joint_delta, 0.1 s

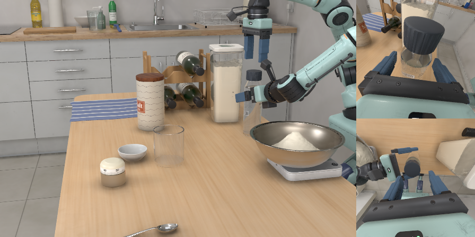R joints -67 50 -85 52 33 101 168, 387 -10 261, 0 0 -100, 25 -97 0, 67. L joints 13 25 20 105 61 49 51, 392 -10 129, 17 -93 -33, -98 -18 0, 94. Torso joints 185. Camera 895 1299 481, -18 -94 -29, -98 19 -1

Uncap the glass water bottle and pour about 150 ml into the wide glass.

R497513507518507476505500 L521523515502538517451500
